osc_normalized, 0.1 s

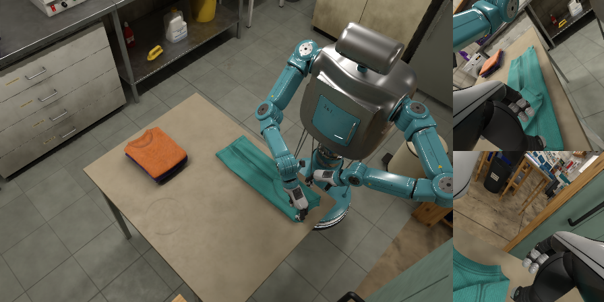R 521 122 86, 0 0 -100, 30 95 0, 35, tips 15 21 124, 21 72 125, 4 72 125. L 372 122 87, 0 0 -100, -32 95 0, 36, tips 15 -21 124, 21 -72 125, 4 -73 125. Base. Camera 1185 347 1381, -42 -39 -82, -70 71 2

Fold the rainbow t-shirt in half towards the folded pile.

[-0.003, 0.003, -0.017, 0.000, 0.000, 0.014, 0.25, 0.000, 0.000, 0.000, 0.000, 0.000, 0.000, 0.000, 0.000, 0.000, 0.001, 0.000, -0.020, 0.000, 0.000, -0.014, 0.24, 0.000, 0.000, 0.000, 0.000, 0.000, 0.000, 0.000, 0.000, 0.000, 0.001, 0.002, 0.000]
